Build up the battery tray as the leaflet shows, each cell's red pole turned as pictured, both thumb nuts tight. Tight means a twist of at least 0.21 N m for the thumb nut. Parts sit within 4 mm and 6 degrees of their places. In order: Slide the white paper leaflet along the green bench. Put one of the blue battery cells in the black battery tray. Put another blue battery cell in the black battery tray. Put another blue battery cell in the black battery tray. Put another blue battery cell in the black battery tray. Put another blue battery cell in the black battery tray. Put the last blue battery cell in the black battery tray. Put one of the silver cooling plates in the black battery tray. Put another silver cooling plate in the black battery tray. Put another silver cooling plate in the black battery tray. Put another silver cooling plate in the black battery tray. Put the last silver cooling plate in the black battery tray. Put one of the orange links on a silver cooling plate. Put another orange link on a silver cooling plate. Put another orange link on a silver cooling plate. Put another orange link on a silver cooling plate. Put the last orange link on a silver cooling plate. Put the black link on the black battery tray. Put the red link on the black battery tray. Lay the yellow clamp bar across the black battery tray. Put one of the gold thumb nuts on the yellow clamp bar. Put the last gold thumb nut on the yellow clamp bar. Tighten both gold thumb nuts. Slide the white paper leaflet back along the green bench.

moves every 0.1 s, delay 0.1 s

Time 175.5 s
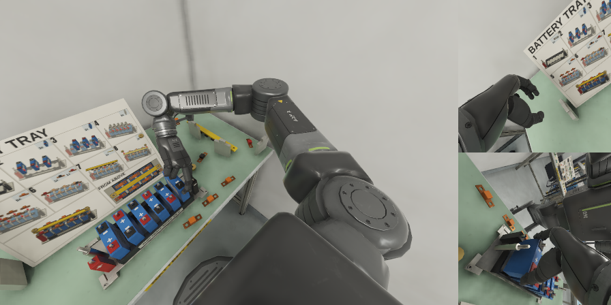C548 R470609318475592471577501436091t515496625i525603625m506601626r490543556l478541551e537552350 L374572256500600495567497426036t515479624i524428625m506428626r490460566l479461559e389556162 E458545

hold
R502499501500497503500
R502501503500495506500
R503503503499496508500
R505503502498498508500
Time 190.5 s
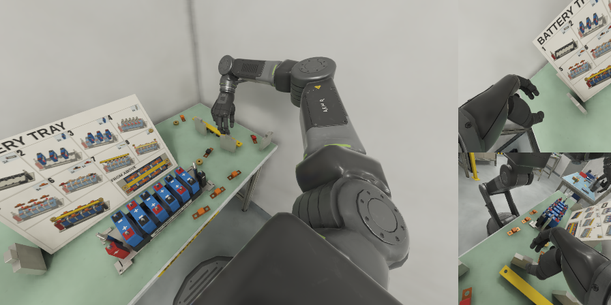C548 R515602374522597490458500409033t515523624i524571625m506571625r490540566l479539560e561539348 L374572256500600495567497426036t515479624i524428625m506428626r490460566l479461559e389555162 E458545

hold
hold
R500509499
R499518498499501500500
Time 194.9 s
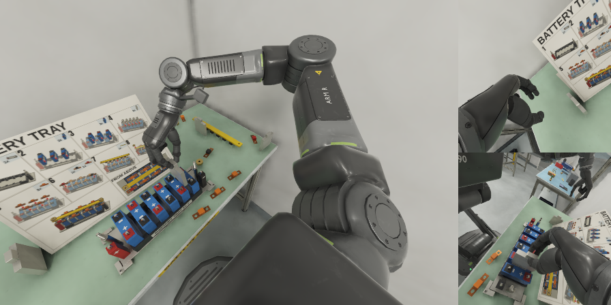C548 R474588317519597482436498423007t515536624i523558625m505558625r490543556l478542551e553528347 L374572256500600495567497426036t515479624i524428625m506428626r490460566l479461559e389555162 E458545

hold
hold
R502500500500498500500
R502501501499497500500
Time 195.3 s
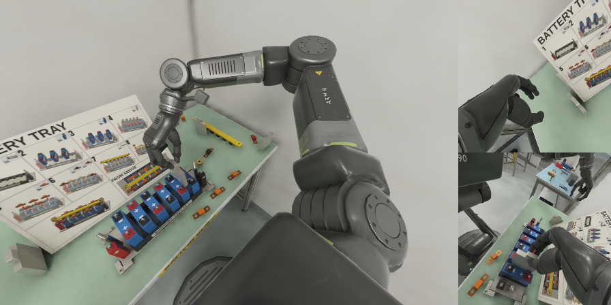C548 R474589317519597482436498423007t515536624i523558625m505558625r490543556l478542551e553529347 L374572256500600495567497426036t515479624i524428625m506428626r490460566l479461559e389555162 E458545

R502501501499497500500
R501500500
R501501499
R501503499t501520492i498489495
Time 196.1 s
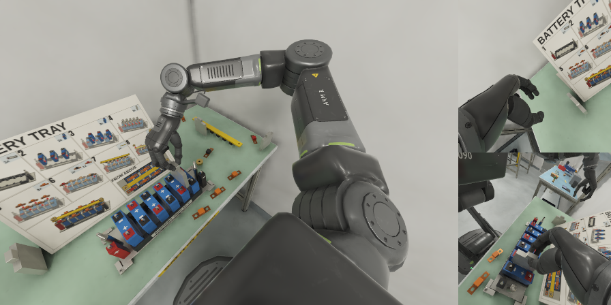C548 R474592318519596482439497421007t514536624i523558625m505558625r490543556l478542551e552531348 L374572256500600495567497426036t515479624i524428625m506428626r490460566l479461559e389555162 E458545

hold
R501500500
hold
hold
hold
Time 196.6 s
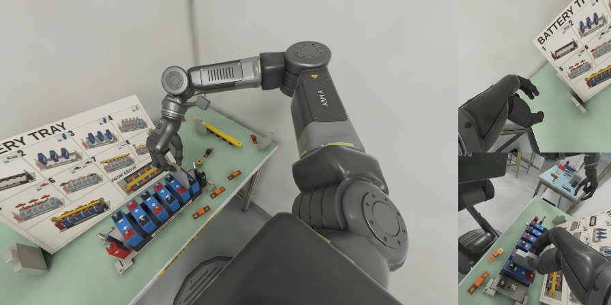C548 R475593318519596482439497421007t514536624i523558625m505558625r490543556l478542551e552531348 L374572256500600495567497426036t515479624i524428625m506428626r490460566l479461559e389555162 E458545

R499505501499501498500
R497512503497502495500
R497517503496501494500e486507502
R498517503496500495500e487508502
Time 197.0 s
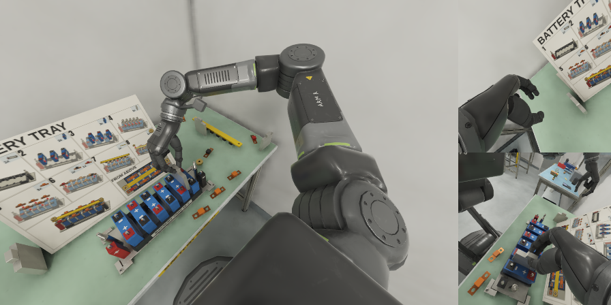C548 R474596318524595479438498422007t514536624i523558625m505558625r490543556l478542551e550533349 L374572256500600495567497426036t515479624i524428625m506428626r490460566l479461559e389555162 E458545

R498514502497500497500e490506501
R499510501
R500505500
R501503500500500500500
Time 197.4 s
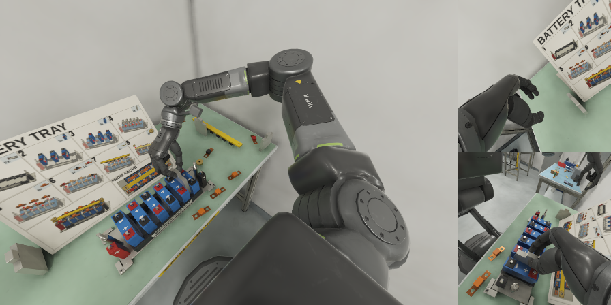C548 R473602319527593476438498422007t514536624i523558625m505558625r490543556l478542551e546536349 L374572256500600495567497426036t515479624i524428625m506428626r490460566l479461559e389555162 E458545

R499501501
R498500502501500501500
R499499502
R501500501502500502500
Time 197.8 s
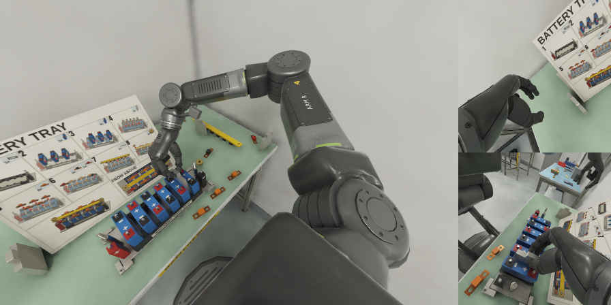C548 R472603319527593476438498422007t514536624i523558625m505558625r490543556l478542551e545536349 L374573256500600495567497426036t515479624i524428625m506428626r490460566l479461559e389555162 E458545

R502501499502500503500
R503502497503500504500
R504502497503500504500
R505502497503500503500
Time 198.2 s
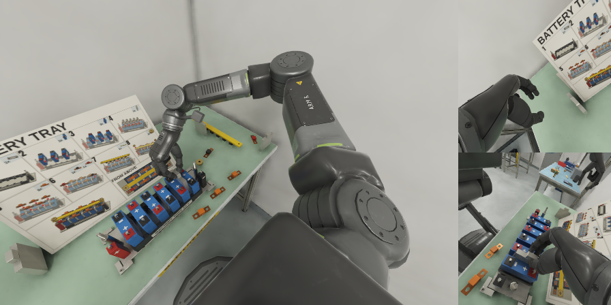C548 R472605319523595479438498422007t514536624i523558625m505558625r490543556l478542551e547537349 L374572256500600495567497426036t515479624i524428625m506428626r490460566l479461559e389555162 E458545

R504501498
hold
R501499500
hold
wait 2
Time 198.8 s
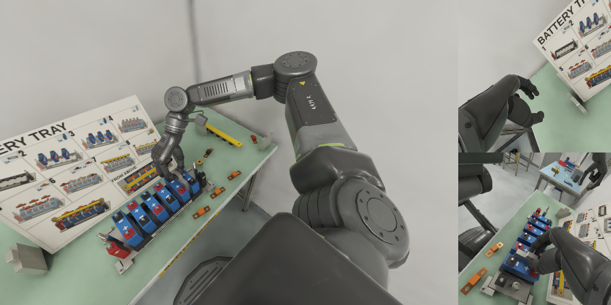C548 R473606319521596481438498422007t514536624i523558625m505558625r490543556l478542551e549537349 L374573256500600495567497426036t515479624i524428625m506428626r490460566l479461559e389556162 E458545

R503502498502501503500
R505505496504501505500
R505506496503501504500
R504506497502500502500
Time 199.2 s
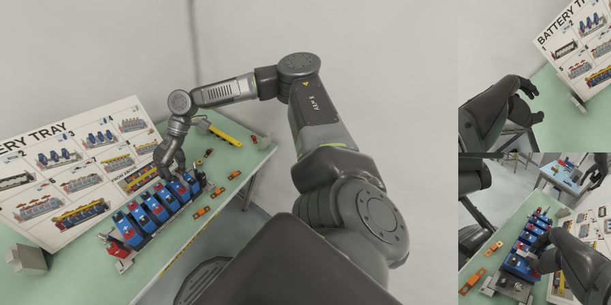C548 R474608318517597484437498422007t514536624i523558625m505558625r490543556l478542551e551537349 L374573256500600495567497426036t515479624i524428625m506428626r490460566l479461559e389556162 E458545

R502505499501500501500
R501503500
R501501500
R501501499t501516495i499493498m500491496
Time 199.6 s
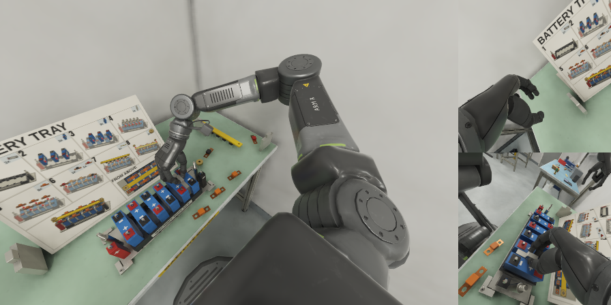C548 R474610318516598485437499422007t514536624i523558625m505558625r490543556l478542551e552538349 L374573256500600495567497426036t515479624i524428625m506428626r490460566l479461559e389555162 E458545

R501500499t500505499i500498500m500497499e500498500
R501499500t500499500i500501500m500501500e498495499
R501498500m500502500e499497500 Le500502501
R501498500t500499499i500502499m500503500
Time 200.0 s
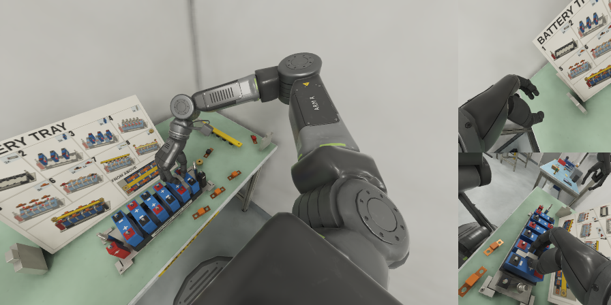C548 R474610318516598485437499422010t514533625i523559625m505558625r490543556l478542551e552538349 L374573256500600495567497426036t515479624i524428625m506428626r490460566l479461559e389556162 E458545

R501498500t500498500i500503500m500502500
R501493500t500494500i500506500m500506500r500499501l500499501
R503483500i500506501r500497503l500500503
R506472502500502500500t501498500i500503501m501503500r500498506l500499504
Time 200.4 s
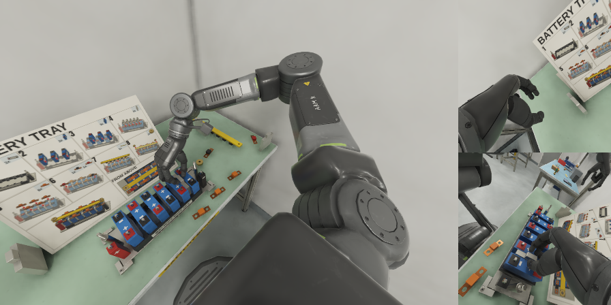C548 R474608318516598485437499422018t514530625i523563625m505563625r490542556l478541551e552537349 L374573256500600495567497426036t515479624i524428625m506428626r490460566l479461559e389556162 E458545

R516468510501508501500t501495500i500506500m501506500r500499504l501497504
R527471518502514502500t501494500i500506500m501506500r500500503l501498505e544490491
R534479522503518503500m500506500r500500502e554494487
R536487522503519503500r500500502
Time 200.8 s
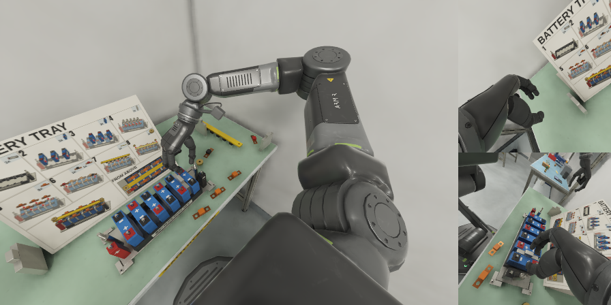C548 R481596323512598485427499432031t515524625i523570625m506570625r490540562l479539557e564533347 L374573256500600495567497426036t515479624i524428625m506428626r490460566l479461559e389556162 E458545

R535493523504519503500m500501500r500500502l500500502
R534496524504518502500r500500502
R534497523504518501500r500500502
R535499522504519501500r500500502
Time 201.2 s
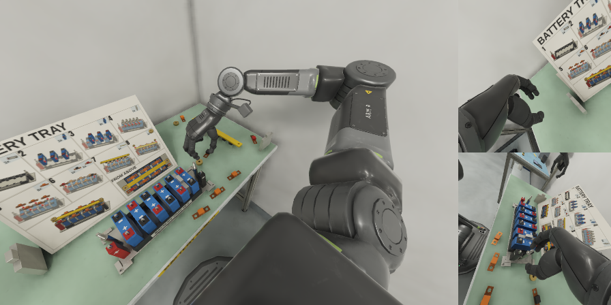C548 R494594332504599489411498454034t515522625i523571625m506571625r490540564l478539559e585537340 L374572256500600495567497426036t515479624i524428625m506428626r490460566l479461559e388556162 E458545

R534500522504519501500
R534500523504519500500
R534500524505519500500
R532500524505518500500
